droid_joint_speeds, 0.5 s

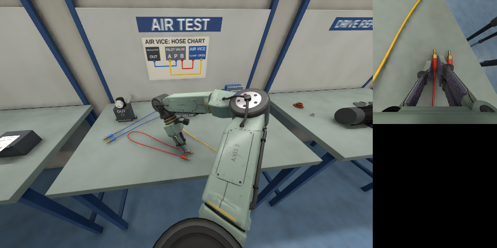R joints 22 112 -105 99 -62 107 167, 626 100 24, -30 -49 -82, -95 18 24, 13. Torso joints 593. Base. Head 11 40. Camera 239 17 512, 75 15 -64, 20 -98 0

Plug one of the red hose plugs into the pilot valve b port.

[0.00, 0.04, 0.04, -0.02, 0.01, 0.05, -0.07, 1.00, 0.000, 0.000, 0.000, 0.000, 0.00, 0.00]
